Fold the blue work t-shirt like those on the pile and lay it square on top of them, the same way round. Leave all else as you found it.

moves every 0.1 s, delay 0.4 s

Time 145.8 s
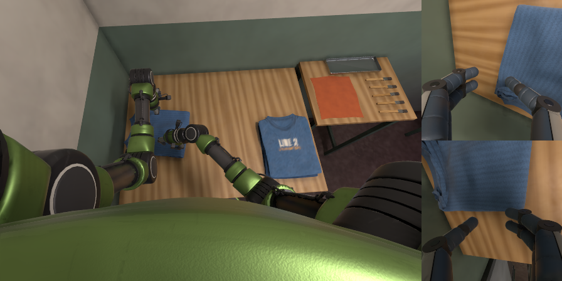C570 R453718322469595506595531492042t500470646i512529646m488529647e543649255 L436706374497589546498546411042t500530645i512471647m488471647e444647277

R509509500499500498500 L520509500496520507500
R508508499499500498500 L520509500495519508500
R507507499500500498500 L520510501495519508500
R507507499500500497500 L520511501496519507500
R506507500499500497500 L519511501496519507500
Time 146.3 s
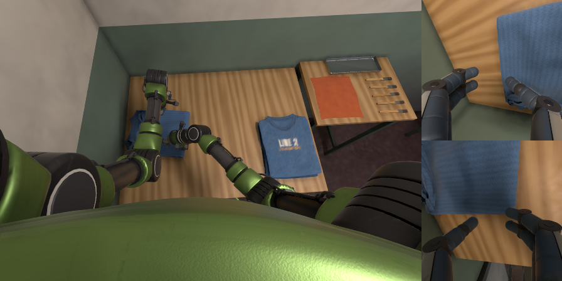C570 R457722322472596505596528491042t500470646i512529646m488529647e543649255 L445710374501591541465539415042t500530645i512471647m488471647e447646280

R505507500 L517511501496519507500
R504507499499500498500 L515511501496518507500
R504507499 L513511501496518506500
R503507499500500498500 L512510501496519506500
R502506499 L511511500496519506500
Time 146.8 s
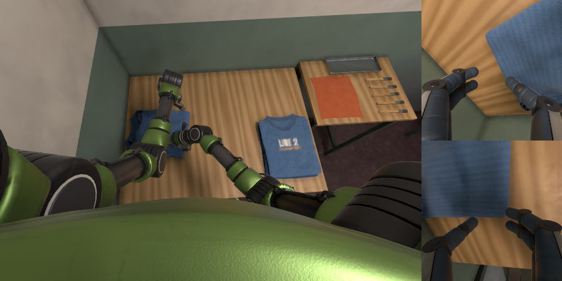C570 R460726323476597503597524491042t500470646i512529646m488529647e543649256 L454715375501594534437527427042t500530645i512471647m488471647e451644284

R502506499500500499500 L511511499497519506500
R501506499500500499500 L510511499497518505500
R501505499500500499500 L510511498497517505500
R501505499 L509511499497517505500
R501505500500500499500 L508511499497517505500
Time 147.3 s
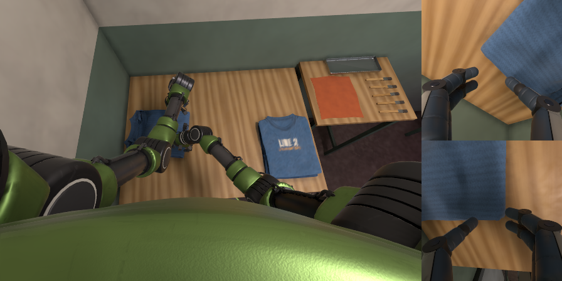C570 R461729322478598503597522491042t500470646i512529646m488529647e542649257 L459721376501596528416516448042t500530645i512471647m488471647e455642288

R501504500 L507510499497516505500
R501504500500500499500 L507510498497516505500
R501504499 L507510498497515504500
R501503499500500499500 L507510499498515504500
R501503498 L506510499498514504500
